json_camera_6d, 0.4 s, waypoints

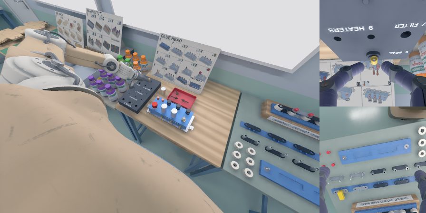R 614 222 215, 0 57 82, -72 -57 40, 126, tips 0 -74 146, 0 74 147. L -93 -187 781, 37 -4 93, -84 -45 32, 25, tips 0 21 146, 0 -21 147. Base. Head 44 55. Camera 579, 0 -57 -82
{"right": {"position": [0.614, 0.222, 0.215], "rotation": [-0.696, 0.589, -0.411, -0.718, -0.571, 0.398], "gripper": 0.126, "thumb": [0.000, -0.074, 0.146], "index": [0.000, 0.074, 0.147]}, "left": {"position": [-0.093, -0.187, 0.781], "rotation": [-0.401, 0.894, 0.199, -0.837, -0.446, 0.316], "gripper": 0.025, "thumb": [0.000, 0.021, 0.146], "index": [0.000, -0.021, 0.147]}, "base": [0.000, 0.000, 0.000], "head": [0.769, 0.961]}

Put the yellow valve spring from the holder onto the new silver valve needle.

{"right": {"position": [0.614, 0.222, 0.215], "rotation": [-0.696, 0.590, -0.410, -0.718, -0.571, 0.397], "gripper": 0.126, "thumb": [0.000, -0.074, 0.146], "index": [0.000, 0.074, 0.147]}, "left": {"position": [-0.081, -0.193, 0.811], "rotation": [-0.387, 0.891, 0.238, -0.839, -0.447, 0.311], "gripper": 0.025, "thumb": [0.000, 0.021, 0.146], "index": [0.000, -0.020, 0.147]}, "base": [0.000, 0.000, 0.000], "head": [0.769, 0.961]}
